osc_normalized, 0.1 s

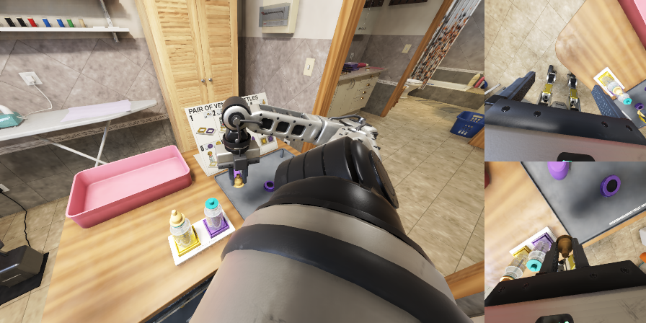R 248 -381 157, -1 -1 -100, -76 -65 1, 26. L 401 43 305, 0 0 -100, 0 -100 0, 110. Base. Head -63 39. Camera 79 -77 506, 36 -70 -62, -89 -45 0

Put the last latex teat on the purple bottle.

[0.052, 0.130, 0.052, 0.000, 0.000, 0.000, 0.74, 0.000, 0.000, 0.000, 0.000, 0.000, 0.000, -1.00, 0.000, 0.000, 0.000, 0.000, 0.000]
